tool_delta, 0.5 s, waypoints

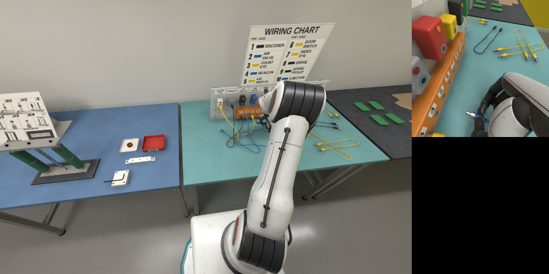R 381 708 733, -25 89 39, 95 30 -8, 0, tips 25 51 155, 27 78 157, 9 64 89, -14 61 79, -31 60 72. Base. Head -8 49. Camera 1594, 0 75 66, 100 0 0

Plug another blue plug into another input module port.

R531487517508494482501t501508495i500492495m500500500r500500500l501499501 B500500500 E501500
